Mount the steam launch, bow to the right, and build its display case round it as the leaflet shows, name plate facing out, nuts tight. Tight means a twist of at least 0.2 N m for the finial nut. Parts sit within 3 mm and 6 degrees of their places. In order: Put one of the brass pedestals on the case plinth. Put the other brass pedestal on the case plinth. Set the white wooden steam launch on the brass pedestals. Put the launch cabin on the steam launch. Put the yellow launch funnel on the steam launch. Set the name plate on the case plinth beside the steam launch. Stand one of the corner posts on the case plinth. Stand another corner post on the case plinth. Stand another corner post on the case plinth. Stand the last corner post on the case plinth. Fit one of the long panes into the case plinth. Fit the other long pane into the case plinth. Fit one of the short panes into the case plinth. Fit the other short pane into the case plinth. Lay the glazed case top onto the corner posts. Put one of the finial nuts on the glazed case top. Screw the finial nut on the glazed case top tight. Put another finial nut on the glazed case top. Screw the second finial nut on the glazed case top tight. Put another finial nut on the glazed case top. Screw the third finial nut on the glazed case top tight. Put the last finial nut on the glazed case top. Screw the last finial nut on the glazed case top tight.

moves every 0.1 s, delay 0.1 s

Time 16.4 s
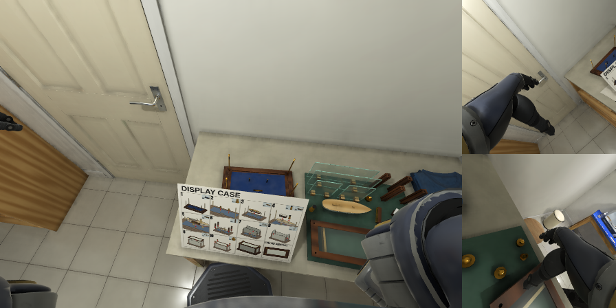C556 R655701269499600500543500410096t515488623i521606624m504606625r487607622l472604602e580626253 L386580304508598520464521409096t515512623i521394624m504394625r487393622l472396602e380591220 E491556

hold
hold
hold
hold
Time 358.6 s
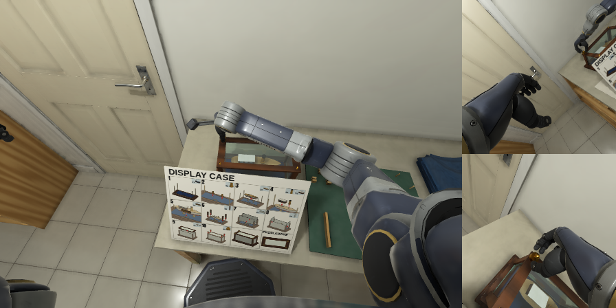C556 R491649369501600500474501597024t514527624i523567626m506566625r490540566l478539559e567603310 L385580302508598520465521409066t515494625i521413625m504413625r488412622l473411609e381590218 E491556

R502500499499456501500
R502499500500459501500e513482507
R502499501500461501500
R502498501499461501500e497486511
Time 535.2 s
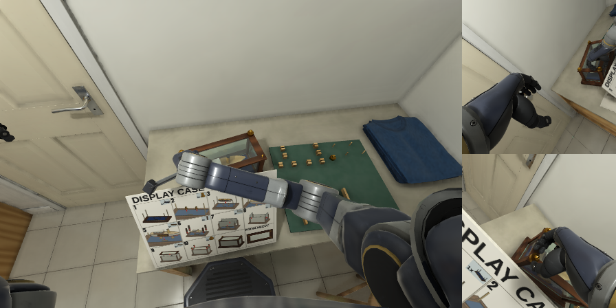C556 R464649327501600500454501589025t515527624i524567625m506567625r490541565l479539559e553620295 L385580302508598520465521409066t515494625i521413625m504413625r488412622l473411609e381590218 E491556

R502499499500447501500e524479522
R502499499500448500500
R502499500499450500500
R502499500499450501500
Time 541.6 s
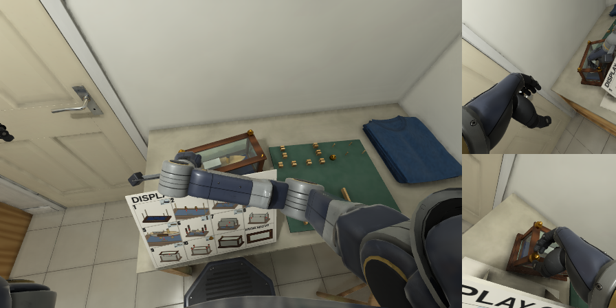C556 R463648327500600500488500599021t513530624i523564624m506566626r490541560l478540554e543619296 L385580302508598520465521409066t515494625i521413625m504413625r488412622l473411609e381590218 E491556

R502499499500455500500r500499503e537500500
R503499498500451501500r500500502l500500502
R503499499500450501500
R502499499500449501500i501501500r500500501l501499502
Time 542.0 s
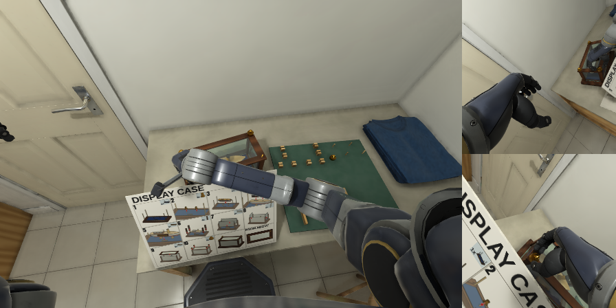C556 R464649326501600500434501575024t515527625i523566625m506567626r490540565l478540557e556619296 L385580302508598520465521409066t515494625i521413625m504413625r488412622l473411609e381590218 E491556

R502499500500450500500
R502499500499452500500
R502499500499452501500
R502499500499451501500
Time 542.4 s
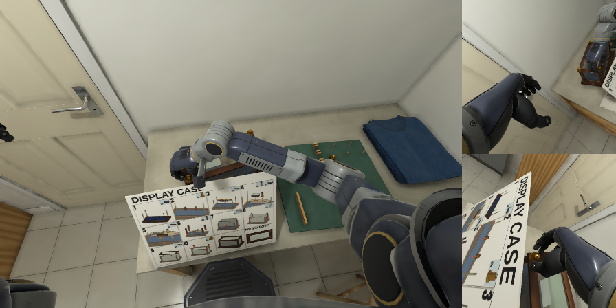C556 R464649326501600500400501509025t515527625i524567625m506567626r490540566l479539559e563610305 L385580302508598520465521409066t515494625i521413625m504413625r488412622l473411609e381590218 E491556

R501499500499450501500t500506500i500495500m500494500
R501500500499450501500
R501502500500461501500t500505500i499494500m500494500e467480516
R500506499t501502499i499498500m500498499
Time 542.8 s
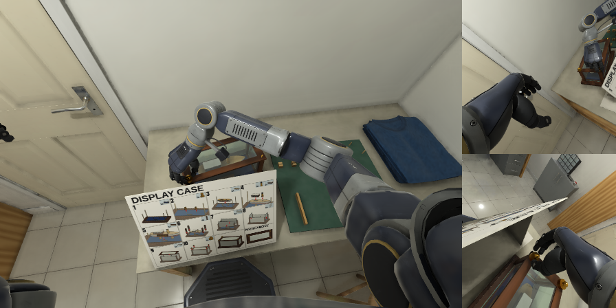C556 R464649326501600500416501445019t515530625i524564626m506564626r490540566l479539559e552601315 L385580302508598520465521409066t515494625i521413625m504413625r488412622l473411609e381590218 E491556

R502507499500508500500t501508498i499496499m500495498r500500499l500500499
R503506498500532500500r500500497l500500498
R503506498500546499500m500497499l500500497
R502506498500549499500t502506498r500500497e530520480
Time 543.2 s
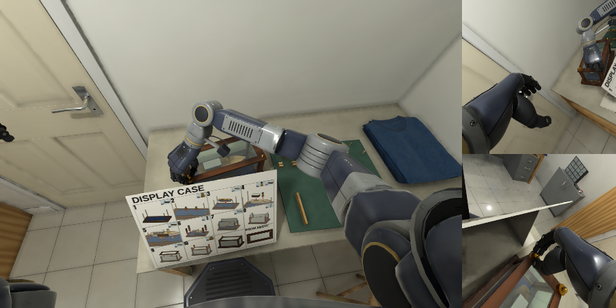C556 R464650327500600500418500443012t514534624i523561625m506561625r490540565l479539558e554601314 L385580302508598520465521409066t515494625i521413625m504413625r488412622l473411609e381590218 E491556

R501506498500548500500t503505499m500495498r500501498
R500506497500547500500
R500505497500548500500
R500505498500550501500
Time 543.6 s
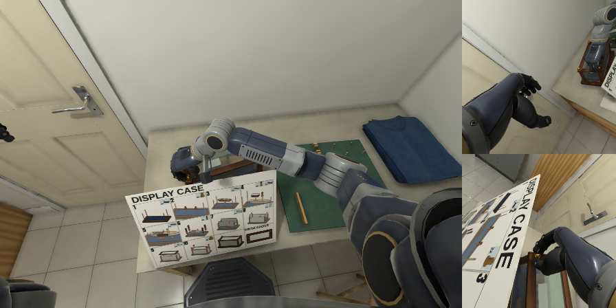C556 R464650327500600500400500503012t513534624i523561625m507561625r490541562l478539556e564610306 L385580302508598520465521409066t515494625i521413625m504413625r488412622l473411609e381590218 E491556

R499505498500551501500
R499505498500552500500
R499505498500553500500e464510491
R499505499500553501500e460502499
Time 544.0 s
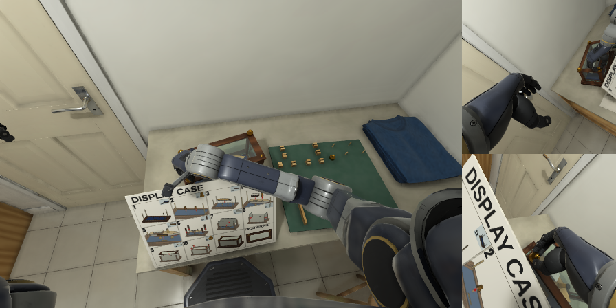C556 R463650327501600500437500577011t512534624i523560625m507561625r490541562l478539556e555619296 L385580303508598520465521409066t515494625i521413625m504413625r488412622l473411609e381590218 E491556

R499504499500549501500t503504499i500499499m499497499e459498501
R499500498501530500500t501502500i500500499m500499500
R499495498501509500500t501499500i500501500m500501500
R500495499t501497500i500503501m501502500
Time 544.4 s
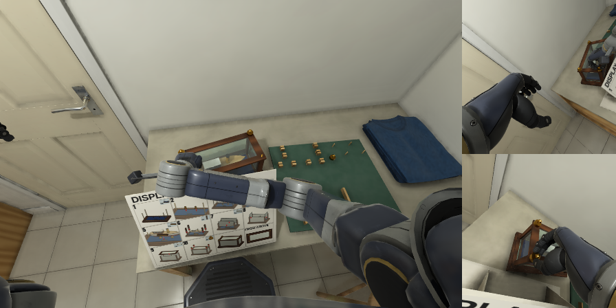C556 R463650327501600499494501600011t512534624i523560625m506561625r490541562l478539556e540619297 L385580303508598519465521409066t515494625i521413625m504413625r488412622l473411609e381590218 E491556

Rt500496500i500504501m500503500
Rt500495500i500505500m500504500r500500501l500500501
Rt502496500i500504500r500500502l500500502
hold
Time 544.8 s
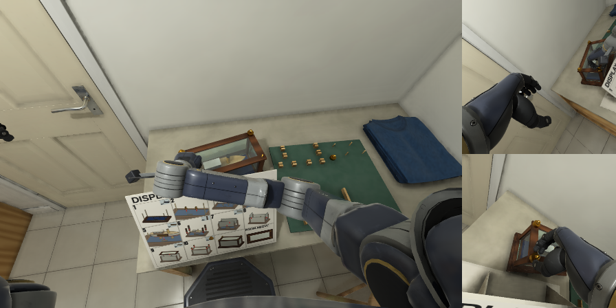C556 R463649327501600500497500600019t512530624i523564625m507565626r490541562l478539556e540618296 L385580302508598519465521409066t515494625i521413625m504413625r488412622l473411609e381590218 E491556

R501499500500486501500t502498501r500500502l500500502
R502499499500465500500r500500502
R503499498500452500500l501500501e540502499
R503499498500448501500r500499501l501500501
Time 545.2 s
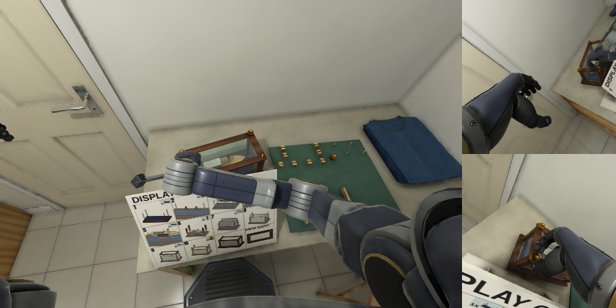C556 R464649327500600500480500598024t514527624i523566625m507566626r490541564l478539558e547620296 L385580302508598520465521409066t515494625i521413625m504413625r488412622l473411609e381590218 E491556

R502499498500447501500
R501499498500447501500e527481519
R502499500500449500500
R502499501500452500500
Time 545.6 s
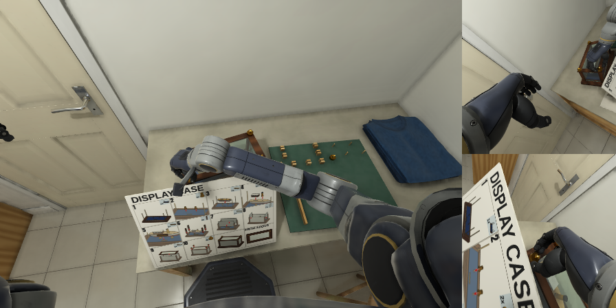C556 R463649326501600500411501546025t514527625i523566625m507567626r490540566l479539560e561615300 L385580302508598520465521409066t515494625i521413625m504413625r488412622l473411609e381590218 E491556

R502499500499452501500
R502499500499451501500
R502499500499450501500t501506500i500496500m500494500
R501500500499449500500
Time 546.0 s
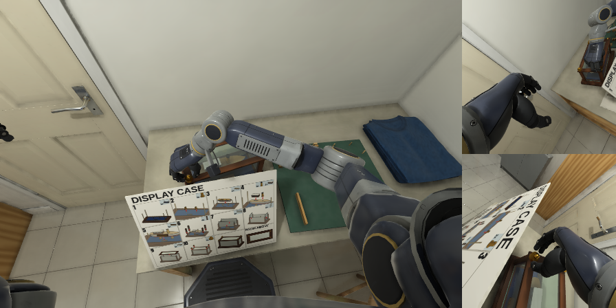C556 R464649326501600501404501473025t514527625i523566625m507567626r490540566l479539560e561605310 L385580302508598519465521409066t515494625i521413625m504413625r488412622l473411609e381590218 E491556

R500502500499457501500t500506500i500496500m500494500
R500505499500479501500t500501499i501500500m499498499
R502507499501505500500t500505498i500499499m499497498l500500499
R503506499501530499500t500507497i500498499r500501498l500500498e525513490
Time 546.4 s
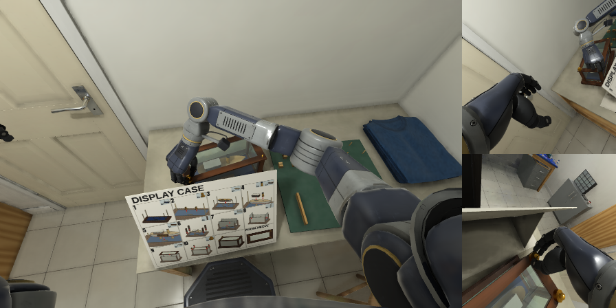C556 R464650326500600500434500425014t516532625i524562625m507560625r490540566l479539560e549598316 L385580302508598519465521409066t515494625i521413625m504413625r488412622l473411609e382590217 E491556

R502505498500545500500t500507499m500497499r500500497l500500497e535519484
R501505498500549500500t501506499
R501505498500548500500r500501498
R500505498500548500500l500501499
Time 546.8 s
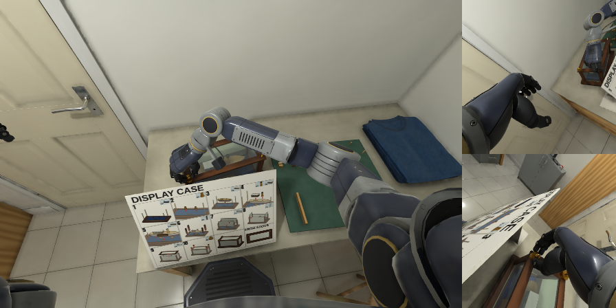C556 R464650327500600500407500464013t514534624i524562625m506562625r490540563l479539557e560605311 L385580302508598520465521409066t515494625i521413625m504413625r488412622l473411609e381590218 E491556

R499505497500548500500
R499505498500549501500
R499505498500551501500
R499505498500552501500
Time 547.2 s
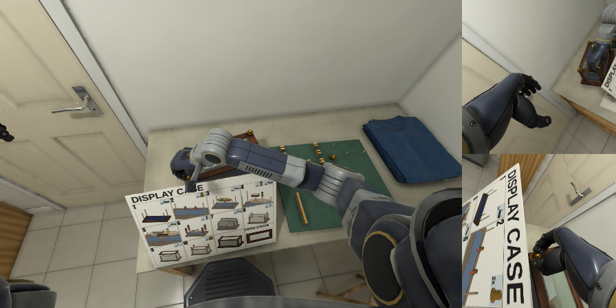C556 R464650327501600500406501535013t514534624i524561625m506562625r490541562l479540556e562614301 L385580303508598520465521409066t515494625i521413625m504413625r488412622l473411609e381590218 E491556

R499505499500553501500e466512488
R499505499500553500500e460503498
R499504500501550500500r499500499e457498501
R499499499501532500500t502503499i500501500m500498499r499500500
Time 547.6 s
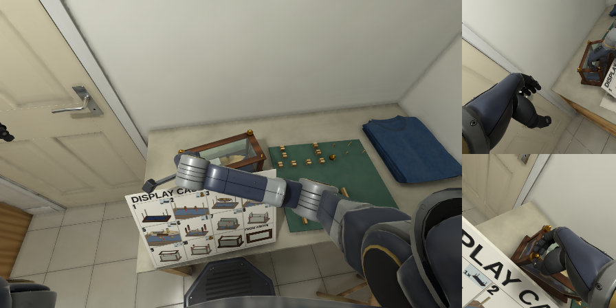C556 R463650327500600499468501595012t514534624i524561624m506562625r490541562l479540556e548620296 L385580303508598520465521409066t515494625i521413625m504413625r488412622l473411609e381590219 E491556

R499495499501511501500t502498500i500504501m500502500r500500502l500499502
R500495499t501493501i500506501m500504500l501498503
R502496499t500492501m500505501r500500502
Rr500500502l500500502
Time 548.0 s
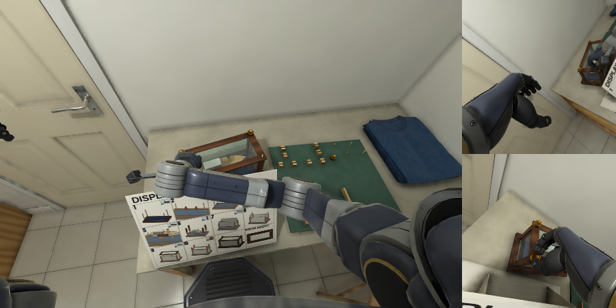C556 R463649327500600500495500600017t515532624i524564625m506563625r490541563l479539558e541618296 L385580303508598519465521409066t515494625i521413625m504413625r488412622l473411609e381590218 E491556

Rt500498500
hold
Rr500499501
R501499499500490500500
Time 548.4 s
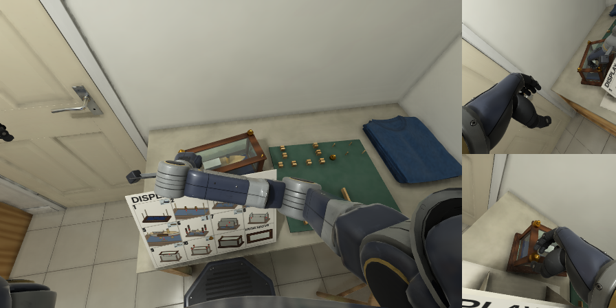C556 R463649327500600500495500600025t515527624i524567625m506567626r490541565l478539560e541619296 L385580302508598520465521409066t515494625i521413625m504413625r488412622l473411609e381590218 E491556

R501499499500469500500
R503499499500453500500e540502499
R503499498500448500500
R503499498500447501500e535490509
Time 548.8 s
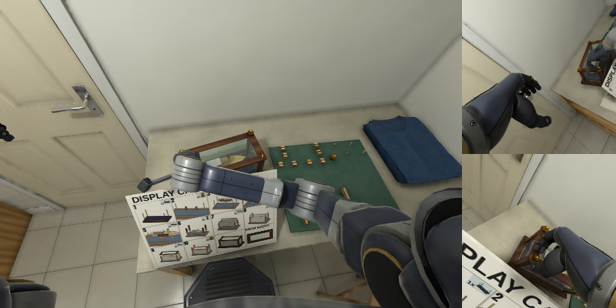C556 R464649326501600500455500590025t515527624i524567625m506567626r490540566l478539560e551619296 L385580302508598520465521409066t515494625i521413625m504413625r488412622l473411609e381590218 E491556

R502499499500447501500
R502499500500449501500
R502499500499451500500
R502499501499452500500
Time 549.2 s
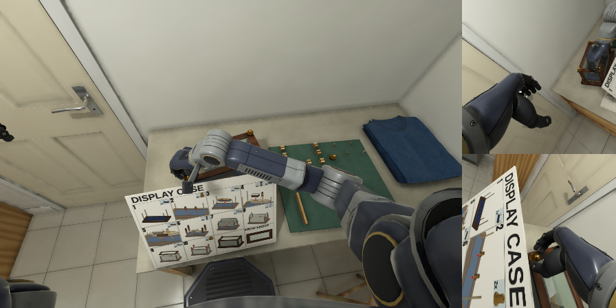C556 R464649326501600500408501539025t515527624i524567625m506567626r490540566l478539560e563613303 L385580302508598520465521409066t515494625i521413625m504413625r488412622l473411609e381590218 E491556

R502499501499451501500
R502499500499450501500t500505500i500495500m500494500
R501499500499449501500
R501501500500454501500i500495500m500494499
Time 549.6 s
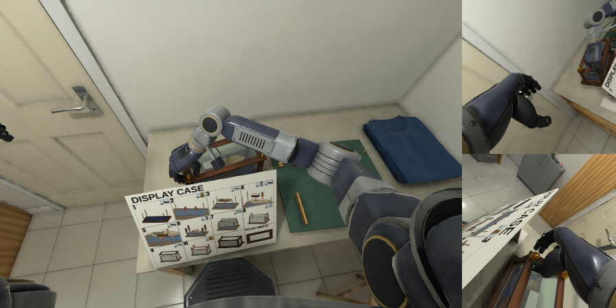C556 R464649326501600500406501466025t515527624i524567625m506567626r490540566l478539560e558602313 L385580302508598520465521409066t515494625i521413625m504413625r488412622l473411609e381590218 E491556

R500505500500474501500t500504500i500496500m500499499
R501507499500499500500t500502499i500499499m500498499e498500500
R503506499500526500500t501506498i499497499m500496499r500500498l501500498e523511492
R503506498500544500500r500500497e536520484
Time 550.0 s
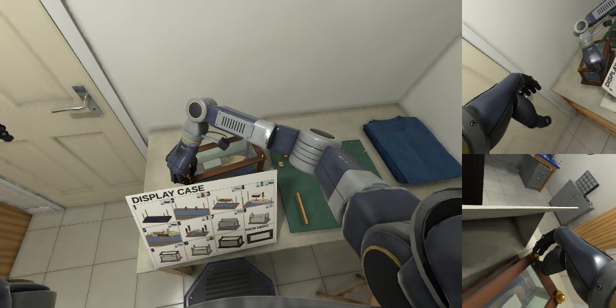C556 R464650327500600500433500426014t515532624i524560625m506561625r490540566l478539560e549598316 L385580302508598520465521409066t515494625i521413625m504413625r488412622l473411609e382590218 E491556

R502505498500549500500l501500497
R502505498500548499500r500501498
R501505498500548499500
R501505497500548500500
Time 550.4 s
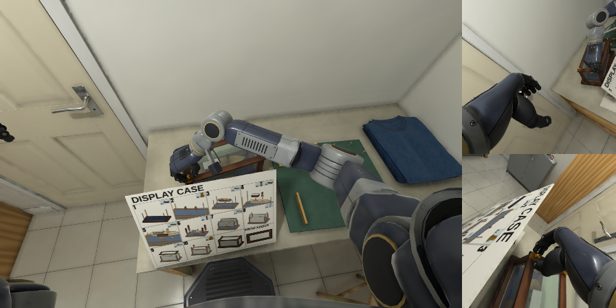C556 R464650327500600500401501485013t514533623i523560625m506561625r490540563l479539557e562606310 L385580302508598520465521409066t515494625i521413625m504413625r488412622l473411609e381590218 E491556

R501505497500548501500r500500499l500501499
R500505497500549501500
R499505498500551500500
R499504498500552500500e467515486
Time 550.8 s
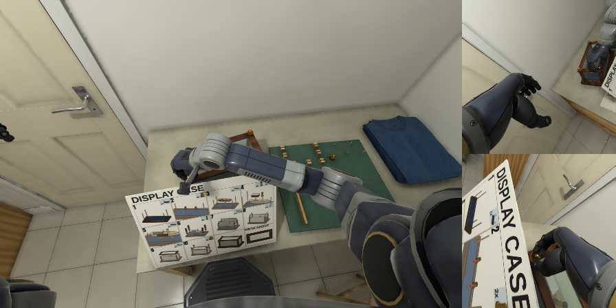C556 R464650327500600500416500555012t513533623i523560625m506561625r490541562l479540556e561616299 L385580302508598519465521409066t515494625i521413625m504413625r488412622l473411609e381590218 E491556

R499505498500552500500e463507494
R499505498500552501500e458500499
R499501498500538501500t501502500i500499500m500498500e466497501
R499496498501516500500t501500500i500501500m500501500
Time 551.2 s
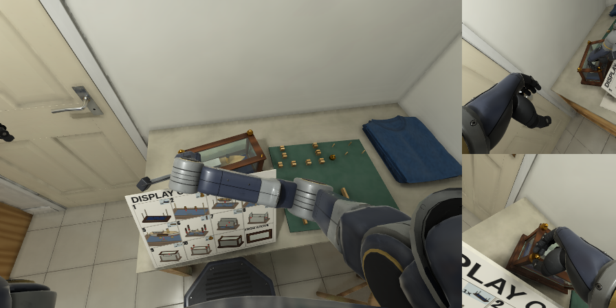C556 R463650327500600500480500598012t513533623i523559625m506561625r490541562l479540556e545619297 L385580303508598520465521409066t515494625i521413625m504413625r488412622l473411609e381590218 E491556

R500494498t501498500i500502500m500501500
Rt500497500i500504500m500503500
R501497499500500501500t500497500i500504500m500503500
Rt501497501i500505501m500504500r500500502l500500502
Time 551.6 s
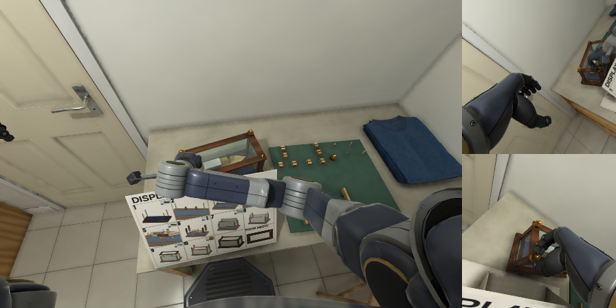C556 R463649327501600500494500600016t513531623i523561625m506562625r490541562l479540556e541618297 L385580302508598519465521409066t515494625i521413625m504413625r488412622l473411609e381590218 E491556

R501499499
R501500499500486500500t501498501m500502500r500500502
R502499499500464500500r500500502l500500502
R503499499500452501500t501499500e541501499
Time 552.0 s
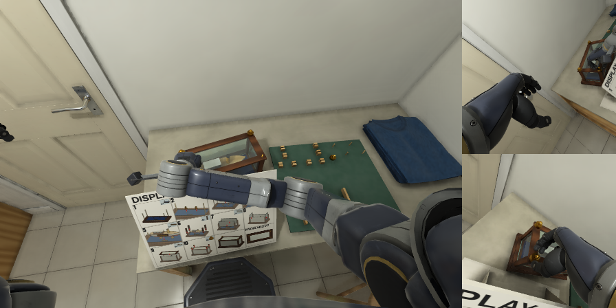C556 R463649327501600500485500599023t514528624i523566626m506566625r490541564l479540557e544619297 L385580302508598520465521409066t515494625i521413625m504413625r488412622l473411609e381590218 E491556

R503499498500448501500r500500502
R502499498500448501500l500499501
R501499499500449501500e526480520
R502499500500451500500
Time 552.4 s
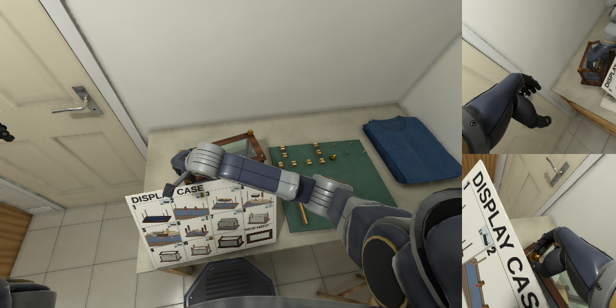C556 R463649326501600500420501560024t515527624i523566626m506567625r490541566l478540559e559617298 L385580302508598520465521409066t515494625i521413625m504413625r488412622l473411609e381590218 E491556

R503499500500452500500
R502499500499452501500
R502499501499451501500
R502498501499450501500t500505500i501493500m500495500
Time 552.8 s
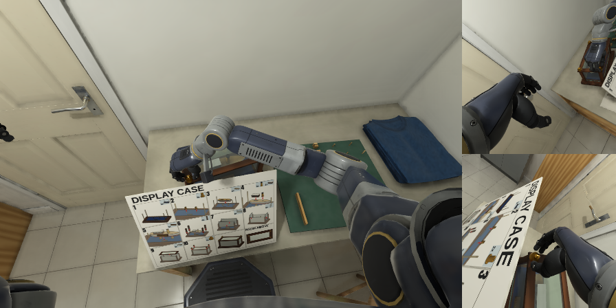C556 R464649326501600501401501490024t515527624i523566626m506567625r490541566l478539560e563606309 L385580302508598519465521409066t515494625i521413625m504413625r488412622l473411609e381590218 E491556

R501500500499449501500
R500502499500455501500t500505500i500495499m500495500
R500505499500477500500t501500500i500497499m500499500
R501507499500502500500t501505499i499497499m500497499r500500499l501500499
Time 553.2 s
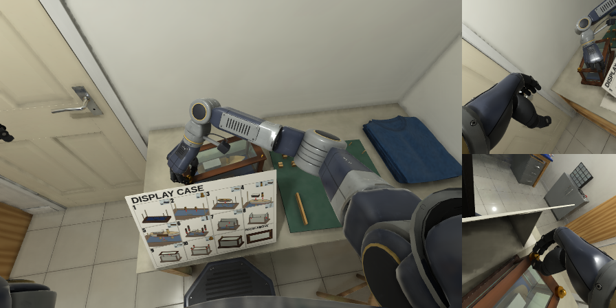C556 R464650326500600500433500426014t515532624i524560626m506562625r490541566l478539560e549598316 L385580302508598519465521409066t515494625i521413625m504413625r488412622l473411609e381590217 E491556

R503506499500528500500t500507498i499495499m500497498r500500497l501500498e524513491
R503505499501545500500m500497499l501500497e537519485
R502506499500549499500t502506499r500500497e535521481
R501506499500548500500t503506499l500501498
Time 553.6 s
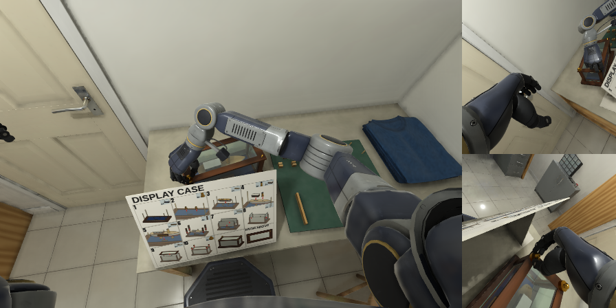C556 R464650327500600500413500451011t513533624i524558625m506562625r491541564l479539558e556602314 L385580302508598520465521409066t515494625i521413625m504413625r488412622l473411609e381591218 E491556

R500506499500548500500
R500506498500548500500
R500505498500548500500
R500505498500549500500t503507498i499496499m500496498r499501499l500500499
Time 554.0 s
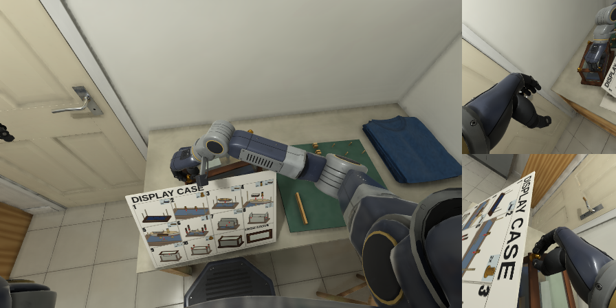C556 R464650327500600500402500521011t513533624i524557625m506561625r491541562l479540556e564610305 L385580303508598520465521409066t515494625i521413625m504413625r488412622l473411609e381590218 E491556

R500505499500551500500t503508498i499495499m500495498r499501498
R500505499500552500500t504510498l500500498e468516485
R500505499500553500500e462507493
R500505499501552500500t504510497m500494498r500500498e457501498
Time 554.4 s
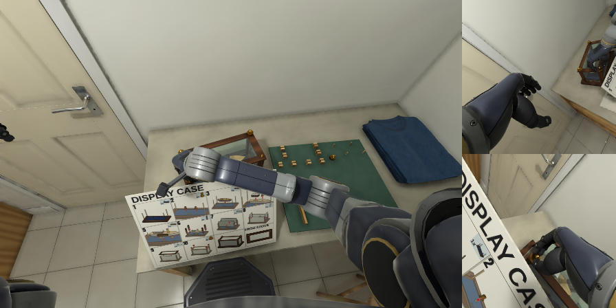C556 R463650327500600499444501583010t512534624i524556625m506561625r490541560l478540555e554619297 L385580303508598520465521409066t515494625i521413625m504413625r488412622l473411609e381590218 E491556

R500501498501536500500t502505499i500498499m500497499r500500499e468498501
R500496498t500499500i500501500m500501500r500500501l500500501
R501495499t500497500i500502500m500501499
R501496499t500496500i500504500m500503499
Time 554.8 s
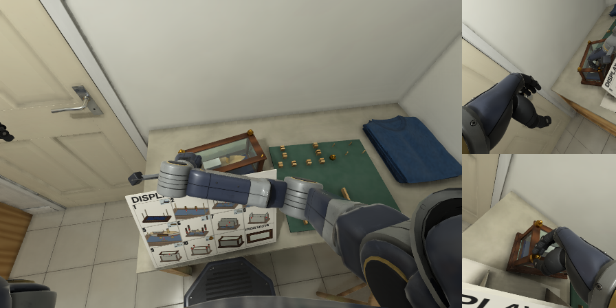C556 R463650327501600500491500600009t511534624i524555625m506562625r490541559l478540554e542618297 L385580303508598519465521409066t515494625i521413625m504413625r488412622l473411609e381590218 E491556

Rt500495500i500505500m500504500
Rt502496500i500509500r500500502l500500502
Rt503497501
R501499499500493500500r500500502
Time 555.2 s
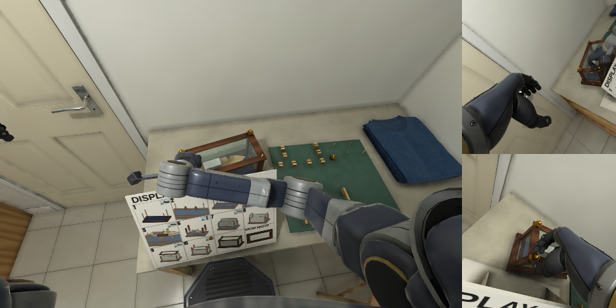C556 R463649327500600500492500600020t512529624i524562625m506566625r490541561l478540555e542618297 L385580302508598520465521409066t515494625i521413625m504413625r488412622l473411609e381590218 E491556

R501499499500473500500m500501500r500500502l501500502
R502499499500456500500t501500500r500500502e538502499
R503499498500449501500r500500502
R503499498500448501500l500500501e536490509
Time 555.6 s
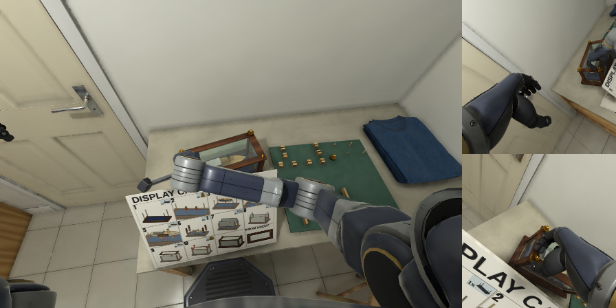C556 R464649326501600500456501590024t514527625i524566625m506567625r490541564l478540558e551619296 L385580302508598519465521409066t515494625i521413625m504413625r488412622l473411609e381590218 E491556

R502499499500449501500r500499501
R502499500500450500500r500499501
R502499500500451500500l501499501
R502499500499452501500
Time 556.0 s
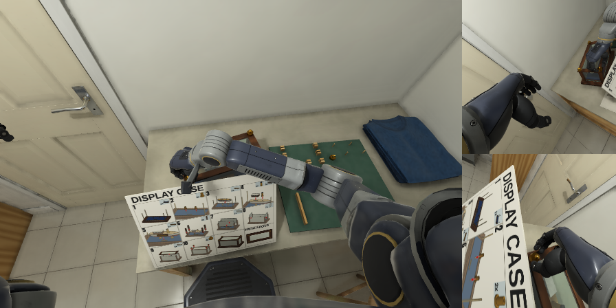C556 R464649326501600500405501532024t515527624i524566625m506567625r490540566l478540559e563612303 L385580302508598520465521409066t515494625i521413625m504413625r488412622l473411609e381590218 E491556

R502499500499451501500
R502499501499450501500t500503500i500499500m500498500
R501500500499449501500t500505500i500497500m500496500
R501501500500450501500t500505500m500496500
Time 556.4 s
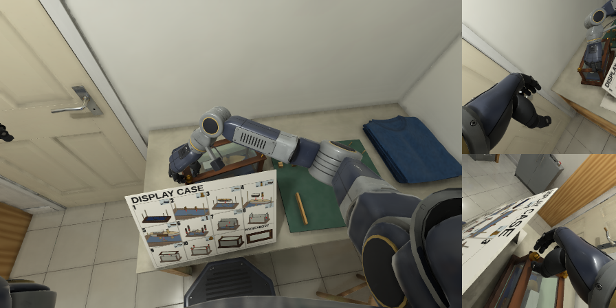C556 R464649326501600500409501459023t515528624i524566625m506567625r490540566l479539559e558602313 L385580302508598520465521409066t515494625i521413625m504413625r488412622l473411609e381590218 E491556

R501503499500468501500t500505500i500497500m500496500
R501506499500492500500t500503500i500497500m500496500
R502506499500518500500i500497500e515507495
R502506498500540500500i500501500m500499500e534517488
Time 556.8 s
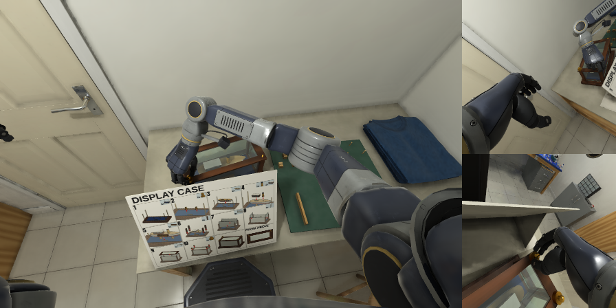C556 R465650327500600500437500422014t515532625i524562625m506562625r490540566l479539560e548597317 L385580302508598519465521409066t515494625i521413625m504413625r488412622l473411609e382590217 E491556

R502506497500549499500t502508498i499499500m500497499r500500499l500500499
R501506497500550499500r500500497l500500498
R500506497500549500500m499496498l500500498
R500506497500548501500i500498499r500500497l500501498
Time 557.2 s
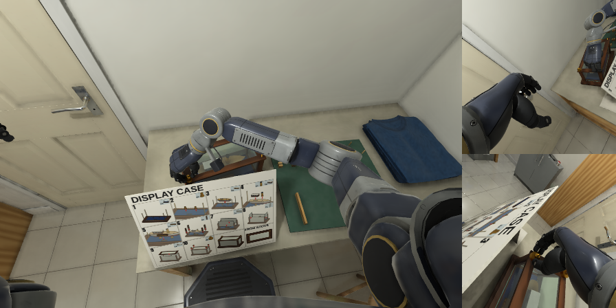C556 R464650327501600500405501469014t513534624i523562625m507562626r490540565l479539559e561604311 L385580302508598520465521409066t515494625i521413625m504413625r488412622l473411609e381590218 E491556

R499505497500548501500
R499505498500549501500
R498505499500551501500
R498505499500552500500e470518482
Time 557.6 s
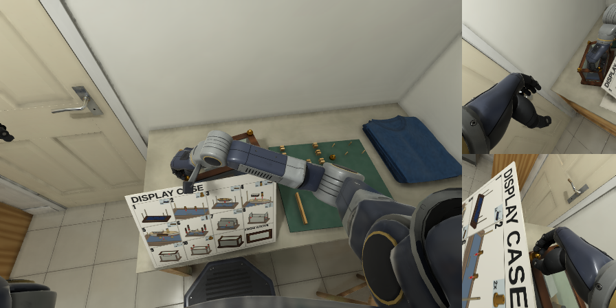C556 R464650327501600500413500549013t513534624i523561625m506562625r490540562l478540556e562614301 L385580303508598520465521409066t515494625i521413625m504413625r488412622l473411609e381590218 E491556

R498505499500552500500e464510491
R498505500501552501500r500501499l501500499e459504496
R499502499501542501500t503505498m500497499e464499499
R499497499501521501500t503501499i500502500m501500500r500500501l500500501
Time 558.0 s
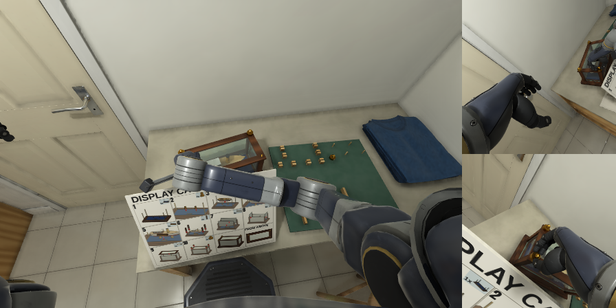C556 R463650327501600499463501593012t512534624i523561624m506562625r490540562l478540556e547619297 L385580303508598520465521409066t515494625i521413625m504413625r488412622l473411609e381590219 E491556

R500495500501505501500t502495501i500505501m501503501r500499503l500499503
R501495499t501492501i500506501m500505500
Rt500493501r500500502l500499502
Rm500502500r500500502
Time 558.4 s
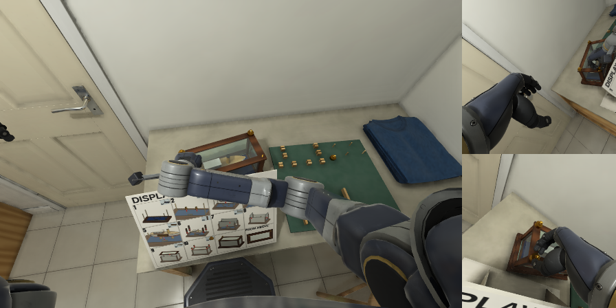C556 R464649326500600500490500600020t515530624i523565625m506565625r490540564l479539558e543618297 L385580302508598519465521409066t515494625i521413625m504413625r488412622l473411609e381590218 E491556

hold
hold
R501500500500477500500
R502499499500453500500e539502500
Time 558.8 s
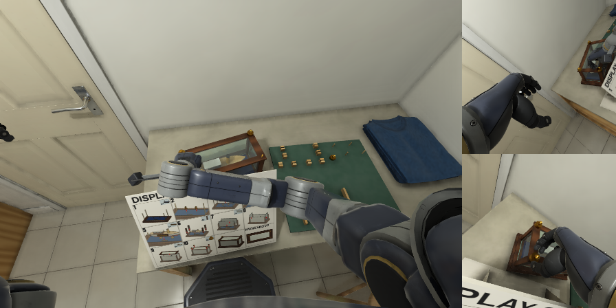C556 R463649326500600500490500600025t515527625i523567625m506567625r490540566l478539559e542618297 L385580302508598520465521409066t515494625i521413625m504413625r488412622l473411609e381590218 E491556

R504498499500446500500
R503498499500446501500e537489510
R502499499500447501500
R502499499500449501500
